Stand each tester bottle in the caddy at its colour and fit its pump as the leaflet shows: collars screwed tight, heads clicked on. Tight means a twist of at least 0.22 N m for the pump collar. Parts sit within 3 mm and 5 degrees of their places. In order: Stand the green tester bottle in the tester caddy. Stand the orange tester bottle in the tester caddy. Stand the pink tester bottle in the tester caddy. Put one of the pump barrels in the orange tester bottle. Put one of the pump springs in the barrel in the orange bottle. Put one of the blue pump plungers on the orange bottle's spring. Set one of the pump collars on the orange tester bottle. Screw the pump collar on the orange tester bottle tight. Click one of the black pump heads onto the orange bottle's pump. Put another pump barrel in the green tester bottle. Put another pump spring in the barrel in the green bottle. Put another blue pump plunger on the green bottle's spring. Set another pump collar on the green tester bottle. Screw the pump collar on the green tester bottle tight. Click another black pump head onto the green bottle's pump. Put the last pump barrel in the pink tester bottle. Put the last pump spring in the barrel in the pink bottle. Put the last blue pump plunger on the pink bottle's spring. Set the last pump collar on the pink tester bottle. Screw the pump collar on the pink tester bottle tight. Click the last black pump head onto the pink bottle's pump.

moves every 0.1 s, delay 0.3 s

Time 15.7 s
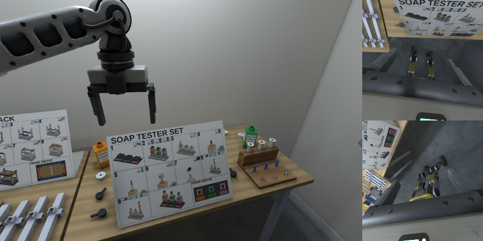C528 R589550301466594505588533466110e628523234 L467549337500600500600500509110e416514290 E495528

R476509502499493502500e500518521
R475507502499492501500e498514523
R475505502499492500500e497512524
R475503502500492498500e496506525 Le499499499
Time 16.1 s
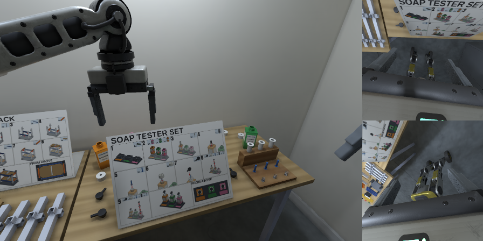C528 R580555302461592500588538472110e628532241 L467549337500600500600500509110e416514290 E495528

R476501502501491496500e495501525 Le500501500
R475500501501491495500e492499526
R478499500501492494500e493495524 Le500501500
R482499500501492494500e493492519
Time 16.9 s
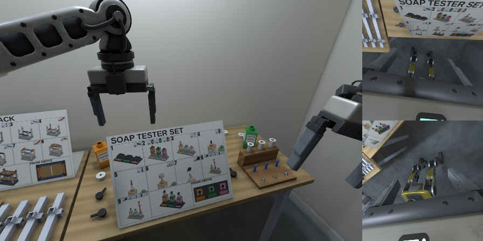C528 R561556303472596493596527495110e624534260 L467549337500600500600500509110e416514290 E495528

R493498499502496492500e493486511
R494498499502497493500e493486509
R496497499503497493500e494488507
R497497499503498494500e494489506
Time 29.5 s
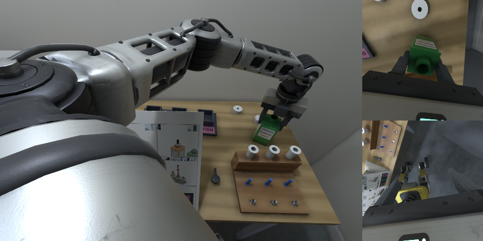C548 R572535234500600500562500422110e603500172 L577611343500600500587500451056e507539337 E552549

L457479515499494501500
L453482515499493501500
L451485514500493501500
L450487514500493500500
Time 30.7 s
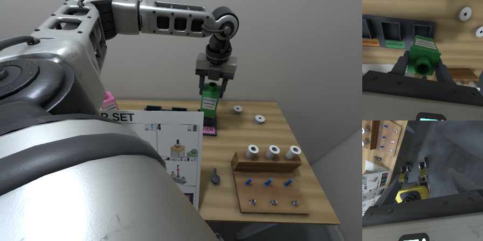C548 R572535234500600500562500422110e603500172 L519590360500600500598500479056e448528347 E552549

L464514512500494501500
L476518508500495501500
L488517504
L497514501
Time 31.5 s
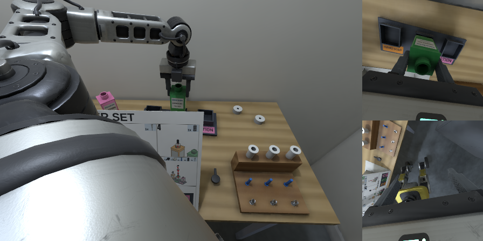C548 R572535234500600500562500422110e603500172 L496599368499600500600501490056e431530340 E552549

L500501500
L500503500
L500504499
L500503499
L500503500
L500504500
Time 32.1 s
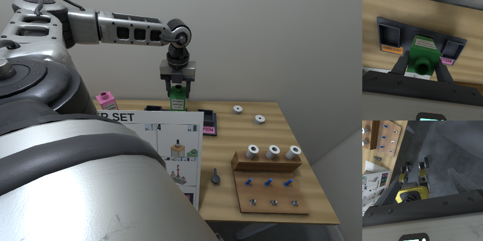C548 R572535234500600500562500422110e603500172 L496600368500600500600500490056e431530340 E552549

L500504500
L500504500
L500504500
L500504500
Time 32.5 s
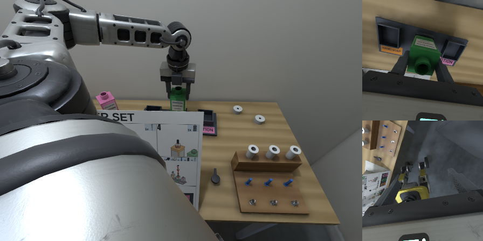C548 R572535234500600500562500422110e603500172 L496602367500600500600500490056e431530341 E552549

L500504500
L500505500
L500505500
L500505500
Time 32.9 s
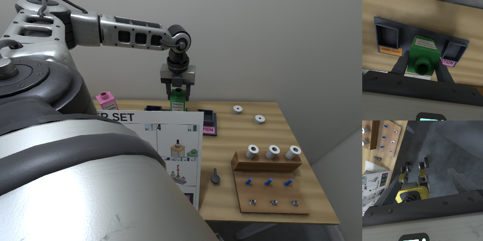C548 R572535234500600500562500422110e603500172 L496604367500600500600500490056e432531341 E552549

L500504500
L500504499
L500505500
L499505500
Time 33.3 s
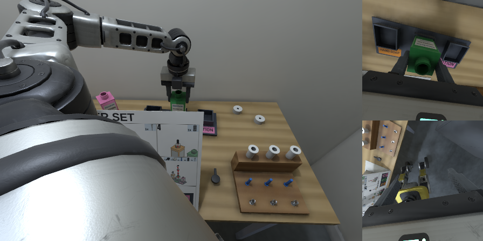C548 R572535234500600500562500422110e603500172 L496606367500600500600500490056e432531341 E552549

L499504500
L500504499
hold
hold
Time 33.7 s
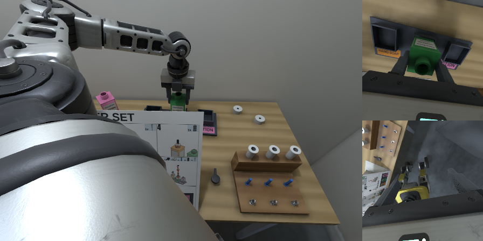C548 R572535234500600500562500422110e603500172 L496608367500600500600500490056e433531341 E552549

L500502500499500500500
hold
L500500500500500500500
hold
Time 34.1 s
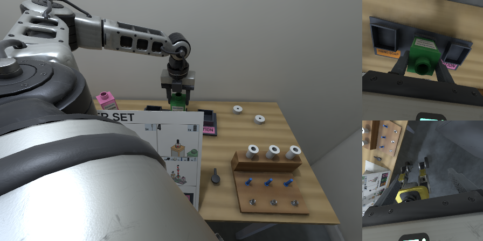C548 R572535234500600500562500422110e603500172 L496608368500600500600500490056e433531341 E552549

hold
hold
L500500500500500500529
hold
hold
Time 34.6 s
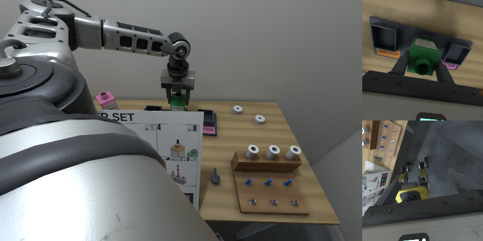C548 R572535234500600500562500422110e603500172 L496608367500600500600500490056e433531341 E552549

hold
hold
hold
L500490500
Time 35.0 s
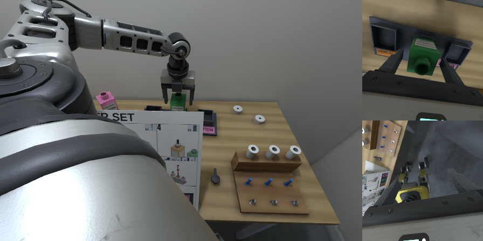C548 R572535234500600500562500422110e603500172 L496608367500600500600500490085e433531341 E552549

L500480500
L499472500
L496469500499499500500
L484474499499491500500
L469482499500483500500
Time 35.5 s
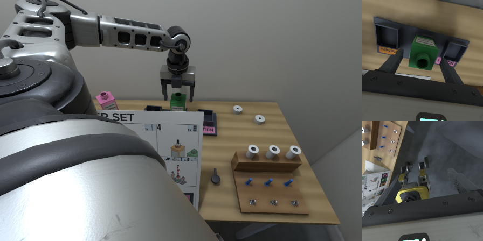C548 R572535234500600500562500422110e603500172 L496600367500600500600500490085e431530340 E552549

L457488498500477500500
L451493498500473500500
L448496498500472500500
L448497498499472501500e469500469
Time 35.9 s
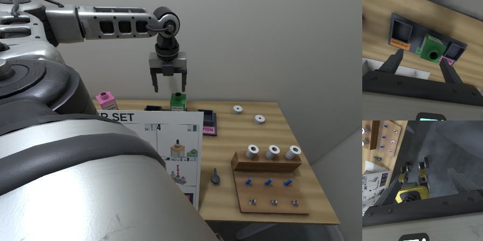C548 R572535234500600500562500422110e603500172 L484591367500600500599500513085e420529333 E552549

L448499498499472501500e473502469
L448501498500472500500e476501468
L447501498500472500500e479500468
L447500498500472501500e482500469
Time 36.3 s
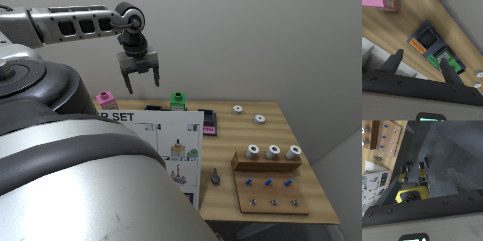C548 R572534234500600500562500422110e603500172 L461590366500600499584500554085e406529319 E552549

L447500499500472501500e487502471
L448500499500472500500
L448501498500472500500
L448502498500472501500
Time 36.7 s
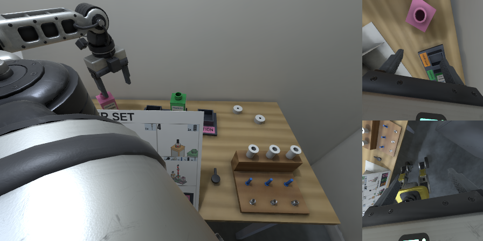C548 R572534234500600500562500422110e603500172 L437590365500600500554500584085e398529305 E552549

L448502499500472501500e494500483
L448503499500472500500e496504485
L449506498500473500500e497503488
L451508497500474501500e498502492
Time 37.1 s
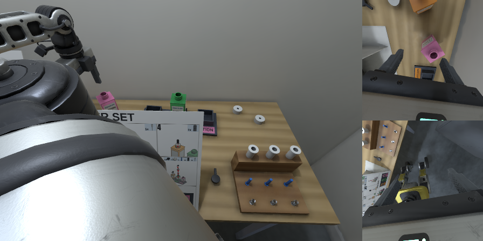C548 R572534234500600500562500422110e603500172 L414591364500600500513500599085e395529295 E552549

Re501501500 L459510498500477501500e499504497
L470513500500482501500
L484514500500490501500
L495512500
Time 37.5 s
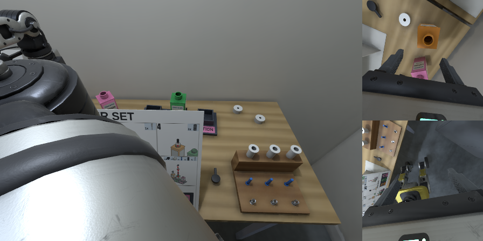C548 R572534234500600500562500422110e603500172 L393594363501600499473501596085e394530292 E552549

L499506500
L500502500500501500500
hold
L501500500
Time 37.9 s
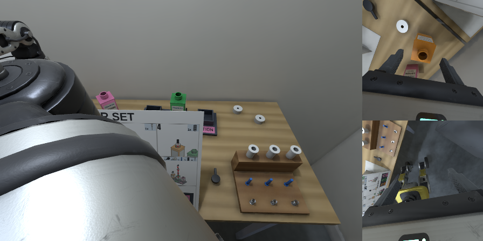C548 R572534234500600500562500422110e603500172 L388599363500600499465501593085e394531292 E552549

hold
L500502500
L500503500
L500504501
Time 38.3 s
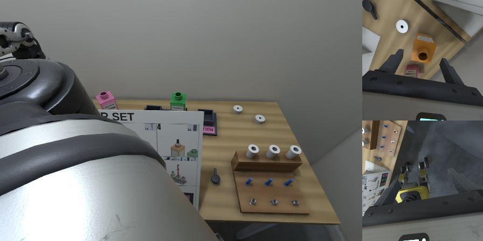C548 R572534234500600500562500422110e603500172 L389599363500600499465501594085e394532292 E552549

L501504501
L501504500
L501504500
L500505500501500500500
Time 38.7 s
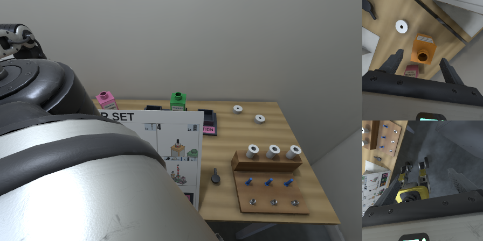C548 R572534234500600500562500422110e603500172 L389600363500600499465501594085e394532293 E552549

L500505500
L500505500
L500506500
L500506500
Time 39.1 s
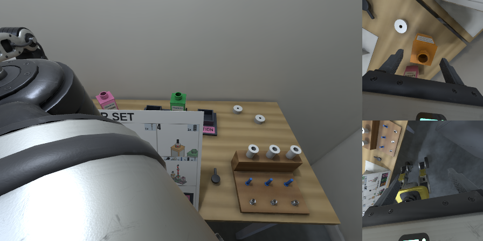C548 R572534234500600500562500422110e603500172 L389602363500600500465500594085e394532293 E552549

L500505500
L500505500
L500505500
L500505500
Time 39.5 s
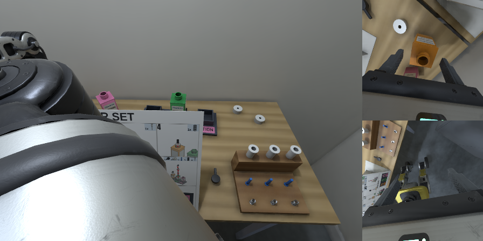C548 R572534234500600500562500422110e603500172 L389605363500600500465500594085e394533293 E552549

L500505500
L500505500
L500505500e501507501
L500505500e501507501
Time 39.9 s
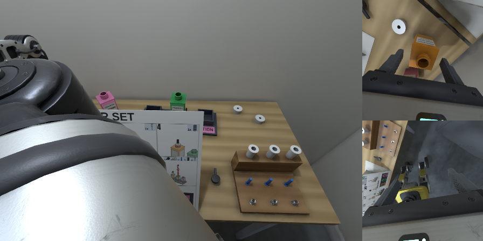C548 R572534234500600500562500422110e603500172 L389607363500600500465500594085e394534293 E552549

L500506500e500501501
L500506500e500501502
L500504500
hold
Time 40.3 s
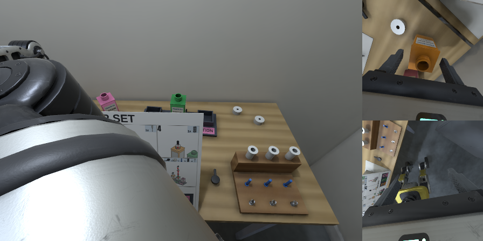C548 R572535234500600500562500422110e603501172 L389610363500600500465500594085e395536294 E552549

L500502500
L500501500500500500460
L500500500500500500460
L500500500500500500460
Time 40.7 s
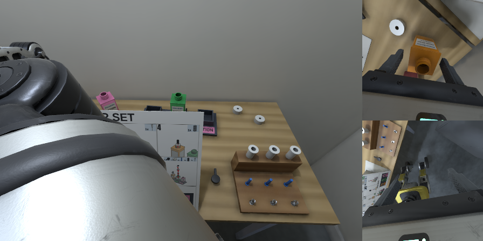C548 R572535234500600500562500422110e603500172 L389611363500600500465500594085e395536294 E552549

L500500500500500500490
L500500500500500500490
L500500500500500500490
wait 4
L502491498500501500500
L507481496500505500500
L519478489500514500500
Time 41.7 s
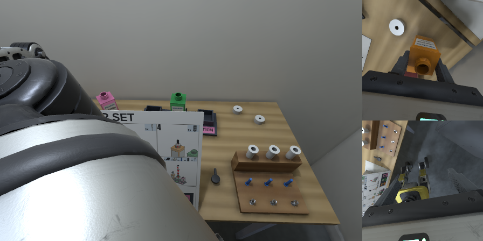C548 R572535234500600500562500422110e603500172 L389612363500600500465500594056e395537294 E552549

L530480481500524500500e495491480
L538484476499529500500e496495479
L542488474499530499500
L543492475500531499500
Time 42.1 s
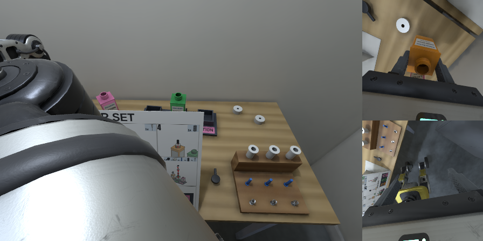C548 R572535234500600500562500422110e603500172 L397603358500600501486499599056e393532288 E552549

L544494476500531500500e498493489
L546494482500531500500e500497499
L548493489499531499500e500499510
L550492499499531499500e502499524
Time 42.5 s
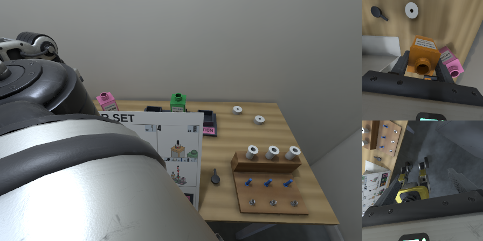C548 R572535234500600500562500422110e603501172 L416599348499600501532500595056e392529281 E552549

L550493507499531500500e507498535
L547493517500531500500e510501544
L544493524500530499500e514502547
L541494529500530499500e519502548
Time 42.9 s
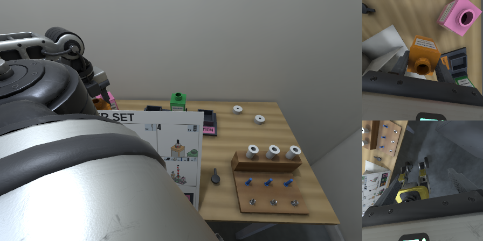C548 R572535234500600500562500422110e603500172 L437596346500600500572500569056e394528291 E552549

L539495531500530500500e522502546
L537497531500530500500e525502543
L535501530501528500500
L527507525501523500500
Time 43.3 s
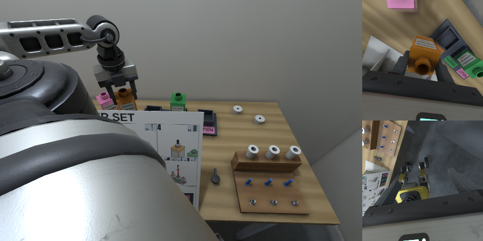C548 R572535234500600500562500422110e603500172 L456593358500600499596500529056e402529312 E552549

L519511518501518500500
L510513510500510499500
L503512503
L500507500
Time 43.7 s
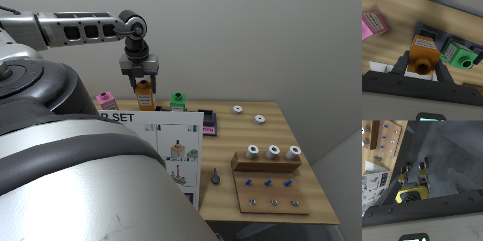C548 R572535234500600500562500422110e603500172 L468596369500600500600500493056e412529326 E552549

L500502500501500500500
L500500500
hold
hold
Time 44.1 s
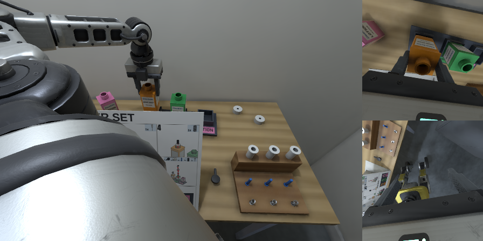C548 R572535234500600500562500422110e603500172 L469599370500600500600500490056e413529327 E552549

L500501500
L500502500
L500503500
L499503500
L499503500
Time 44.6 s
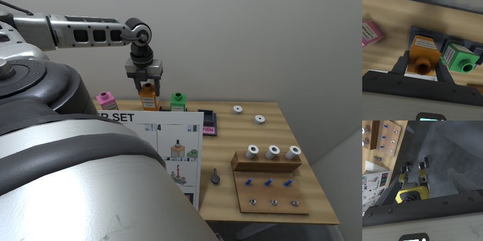C548 R572535234500600500562500422110e603500172 L469600370500600500600500490056e413529327 E552549

L500504500
L500504499
L500504499
L500504500
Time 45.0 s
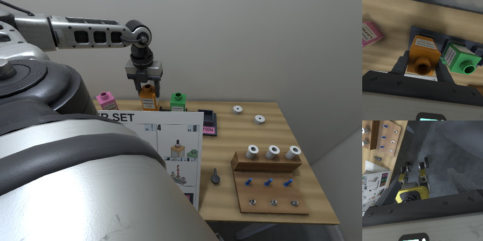C548 R572535234500600500562500422110e603500172 L469602370500600500600500490056e413529327 E552549

L500504500499500501500
L500504500
L500505500500500500500
L500505500
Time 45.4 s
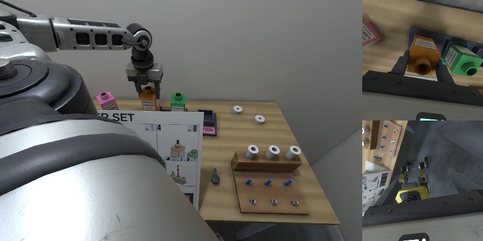C548 R572535234500600500562500422110e603500172 L469603370500600500600500490056e414529328 E552549

L500505500
L500505500
L500504500
L500504500
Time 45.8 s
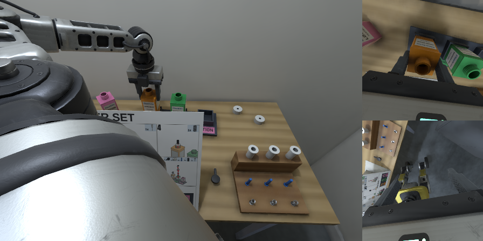C548 R572535234500600500562500422110e603500172 L469606370500600500600500490056e414529328 E552549

L500504500
L500505500
L500504500
L500500500
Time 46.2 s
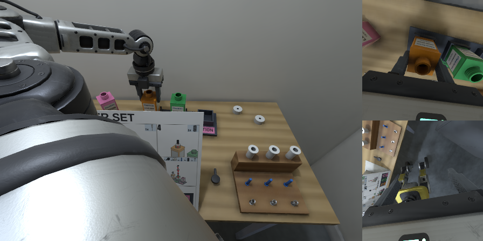C548 R572535234500600500562500422110e603500172 L469608370500600500600500490056e415529329 E552549

hold
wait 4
L500500500500500500529
hold
hold
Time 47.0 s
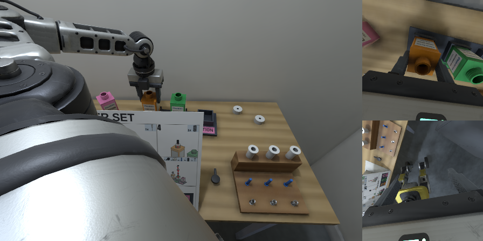C548 R572535234500600500562500422110e603500172 L469608370500600500600500490056e415529329 E552549

hold
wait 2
L501490500
L501478500
L499470500
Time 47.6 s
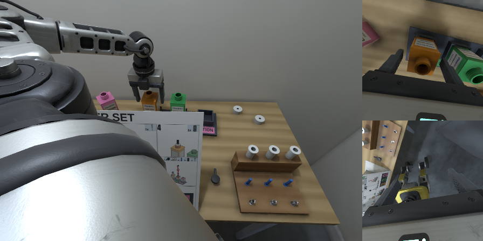C548 R572535234500600500562500422110e603500172 L469608370500600500600500490085e415529329 E552549

L496467500500499500500
L485471500500493500500
L471479501500486500500
L460488501499481500500
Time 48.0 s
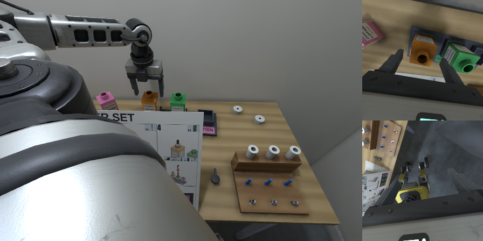C548 R572535234500600500562500422110e603500172 L468596370500600500600500491085e412529326 E552549

L453495502499478500500e481502476
L450500503500477501500e483502476
L450502503500477501500e485501478
L451505502500478500500e488500479
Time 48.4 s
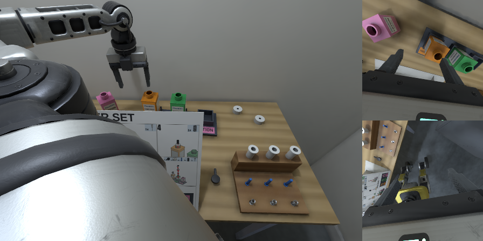C548 R572535234500600500562500422110e603500172 L452590371500600500598500518085e405528317 E552549

L455508502500479500500e490500482
L465513501500483501500e493500488
L476516501500487501500e496500494
L487515501500492500500e500503497
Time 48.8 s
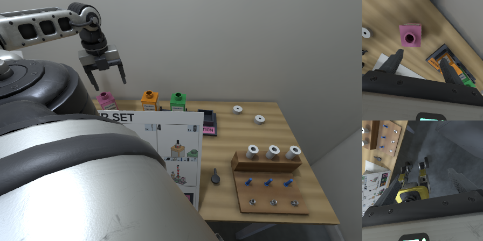C548 R572535234500600500562500422110e603500172 L431592372500600500587500550085e399529307 E552549

L496512500e500503499
L500507500
hold
L500500500
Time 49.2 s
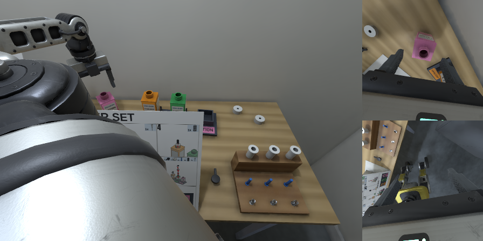C548 R572535234500600500562500422110e603500172 L424598372500600499579500561085e399529306 E552549

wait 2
L500502500
L501504501
L501504501501501501500
L500504501
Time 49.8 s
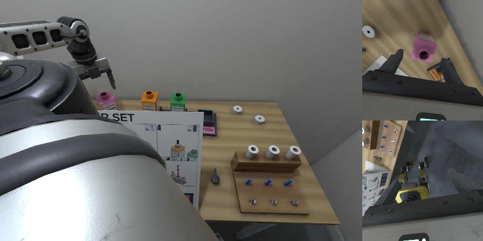C548 R572535234500600500562500422110e603500172 L424599372500600500580500560085e399530306 E552549

L500505500
L500505500
L500505500
L500505500
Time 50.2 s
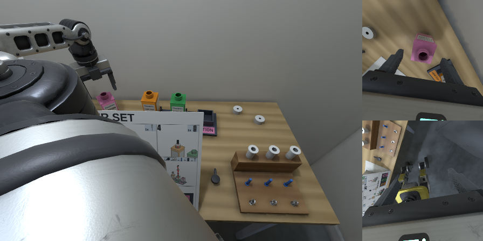C548 R572535234500600500562500422110e603500172 L424601372499600500580500560085e399530306 E552549

L500505500
L500505500
L500506500
L500506500
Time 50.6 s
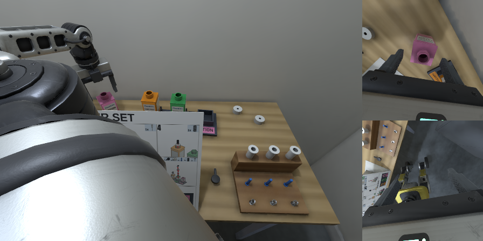C548 R572535234500600500562500422110e603500172 L424603372499600500580500560085e399530307 E552549

L500505500
L500505500
L500505500
L500505500
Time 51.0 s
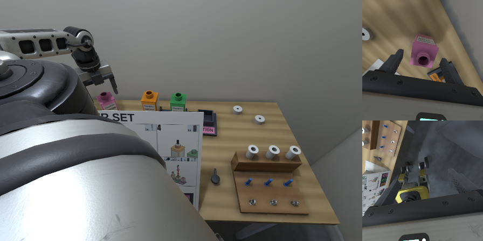C548 R572535234500600500562500422110e603500172 L424606372499600500580500560085e399530307 E552549

L500505500
L500505500
L500505500
L500505500
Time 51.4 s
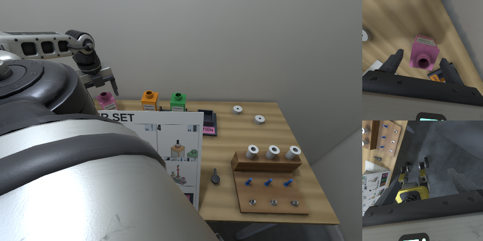C548 R572535234500600500562500422110e603500172 L424608372499600500580500560085e400530308 E552549

L500506500
L500505500
L500503501
L500502501
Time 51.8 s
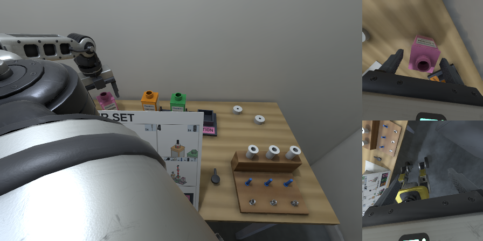C548 R572535234500600500562500422110e603500172 L424610372499600500580500560085e400530309 E552549

hold
hold
L500500500500500500460
L500500500500500500460
